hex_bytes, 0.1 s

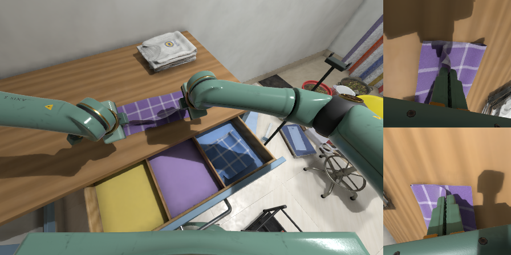R -15 443 382, -22 84 49, 30 54 -79, 2. L -244 439 300, -16 84 53, -30 -55 78, 2. Base. Head 0 57. Camera 1274, 0 84 54, 100 0 0

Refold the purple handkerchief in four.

80582A81E800800800FFF8037DC81A800800800FCD800800800800800
